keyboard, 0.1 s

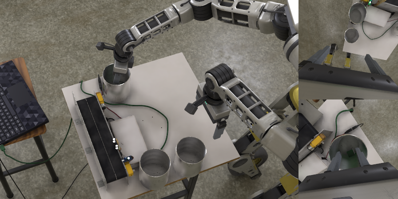R -72 1391 1001, -17 98 1, 5 0 100, 45. L 215 1146 673, 0 100 0, -38 0 93, 110. Camera 1501, 3 84 54, 100 -4 0

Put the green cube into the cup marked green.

R> d3 r14 s1
